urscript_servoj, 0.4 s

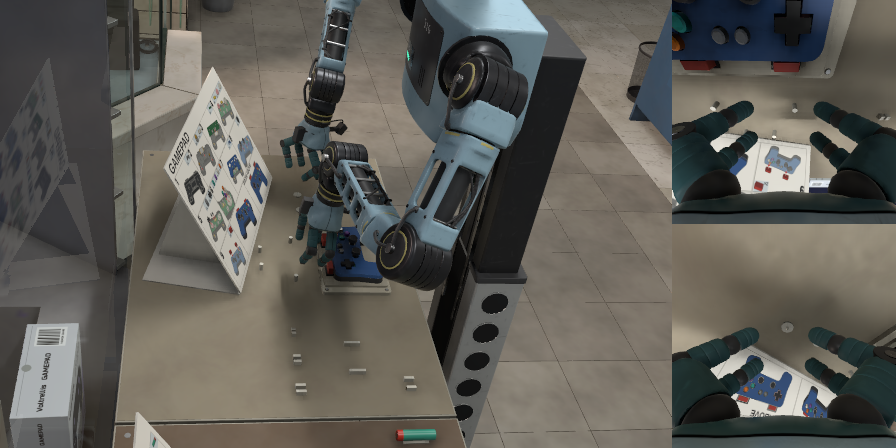R joints 65 73 -126 130 28 -48 -38, 264 -248 51, 15 9 -98, -51 86 0, 44, tips 19 -30 114, 19 30 114, -19 30 114, -19 -30 114. L joints 22 29 -78 118 16 -90 -10, 280 47 60, 20 0 -98, -1 100 -1, 56, tips 19 36 119, 19 -37 119, -19 -37 119, -19 36 119. Torso joints 892. Base. Camera 520 1326 1069, -18 -79 -58, -98 13 12
servoj([1.1404, 1.2707, -2.1906, 2.2605, 0.4956, -0.8402, -0.6554]) # right
rq_move(154) # right
set_thumb([0.019, -0.030, 0.114]) # right
set_index([0.019, 0.030, 0.114]) # right
set_middle([-0.019, 0.030, 0.114]) # right
set_ring([-0.019, -0.030, 0.114]) # right
servoj([0.3789, 0.5139, -1.3688, 2.0533, 0.2750, -1.5751, -0.1662]) # left
rq_move(127) # left
set_thumb([0.019, 0.036, 0.119]) # left
set_index([0.019, -0.037, 0.119]) # left
set_middle([-0.019, -0.037, 0.119]) # left
set_ring([-0.019, 0.036, 0.119]) # left
set_torso([0.892])
set_base([0.000, 0.000, 0.0000])

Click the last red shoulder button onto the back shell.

servoj([1.1413, 1.2729, -2.1909, 2.2617, 0.4966, -0.8406, -0.6573]) # right
set_middle([-0.019, 0.031, 0.114]) # right
servoj([0.4092, 0.8219, -1.2784, 2.2023, 0.4342, -1.4658, -0.2551]) # left
rq_move(118) # left
set_thumb([0.019, 0.038, 0.120]) # left
set_index([0.019, -0.038, 0.120]) # left
set_middle([-0.019, -0.038, 0.120]) # left
set_ring([-0.019, 0.038, 0.120]) # left
